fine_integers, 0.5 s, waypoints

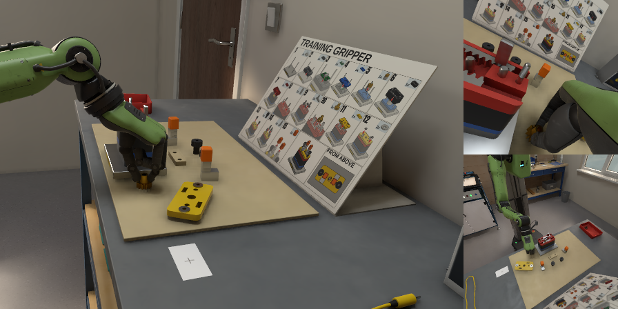R 549 -303 33, 2 4 -100, 87 -49 0, 1, tips 15 36 125, 16 60 125, 6 44 72, -10 40 64. Base. Camera 258 -916 340, 58 73 -36, 80 -59 9
54890,-30334,3254,-26880,-15814,-585,96,1491,3632,12458,1555,6048,12513,586,4408,7181,-991,4025,6360,0,0,0

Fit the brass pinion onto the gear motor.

54911,-30236,9025,-27254,-15201,-603,35,1605,4297,12274,1674,5451,12428,592,4424,6621,-990,4127,5906,-1,0,0
